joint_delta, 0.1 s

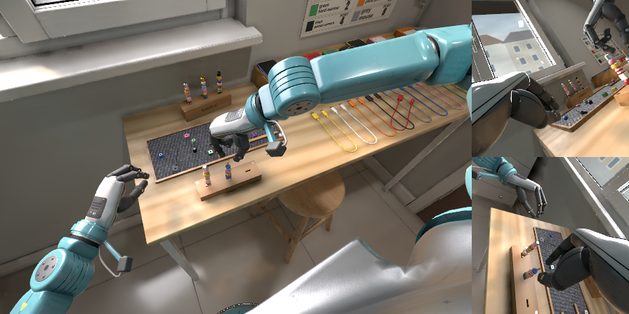R joints 100 64 -103 131 58 -48 37, 446 -175 114, -1 0 -100, 76 65 0, 9, tips 15 30 124, 15 64 125, 7 44 74. L joints 23 29 -43 102 -41 1 81, 519 22 55, 50 -64 -59, -54 30 -79, 2, tips 15 -38 124, 21 -55 125, 4 -56 125. Torso joints 227. Base. Camera 167 -36 522, 52 -29 -80, -49 -87 0

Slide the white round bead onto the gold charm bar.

R519537489458608534336499t500500500i500500500m500500500 L500500500500500500500499t500500500i500500500m500500500 B500500500
